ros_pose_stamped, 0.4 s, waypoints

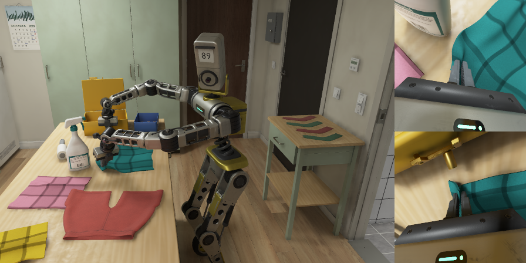R 545 -414 26, 1 0 -100, -98 22 -1, 7. L 612 -36 33, 16 -44 -88, -95 -32 -1, 6. Base. Camera 666 1366 746, -34 -86 -37, -93 36 1
right_pose: {position: {x: 0.5455, y: -0.4138, z: 0.0258}, orientation: {x: -0.626, y: 0.780, z: -0.005, w: 0.002}}
right_gripper: {position: 0.0067}
left_pose: {position: {x: 0.6120, y: -0.0359, z: 0.0329}, orientation: {x: 0.788, y: -0.566, z: 0.199, w: 0.137}}
left_gripper: {position: 0.0060}
base: {forward: 0.0000, left: 0.0000, turn_left: 0.000}

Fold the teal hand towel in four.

right_pose: {position: {x: 0.5342, y: -0.4105, z: 0.0507}, orientation: {x: -0.626, y: 0.779, z: -0.022, w: 0.017}}
right_gripper: {position: 0.0076}
left_pose: {position: {x: 0.5960, y: -0.0317, z: 0.0637}, orientation: {x: 0.750, y: -0.616, z: 0.200, w: 0.135}}
left_gripper: {position: 0.0074}
base: {forward: -0.0001, left: 0.0001, turn_left: -0.001}
